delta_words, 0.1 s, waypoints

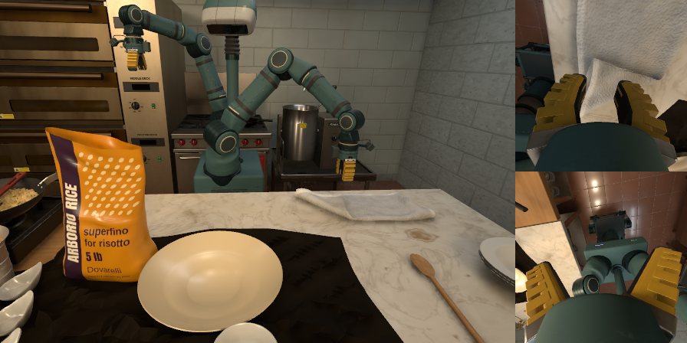R -482 42 1220, 0 100 0, -8 0 100, 87. L 320 378 955, 1 100 0, 5 0 -100, 37. Camera 490, 1 36 93, 100 -2 0

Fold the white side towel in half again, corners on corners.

R right 0 L left 4 tipaway 0 close 1
